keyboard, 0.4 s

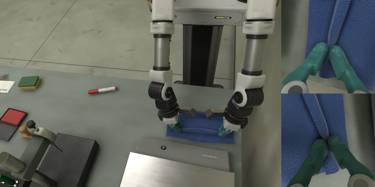R 27 740 390, 25 95 -21, -22 -16 -96, 2. L 184 740 359, -26 96 -9, 22 15 96, 3. Camera 764, -12 79 60, 99 15 0

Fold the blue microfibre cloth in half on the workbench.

R> a2 r5 s7 z22 L> a2 r5 s8 z19
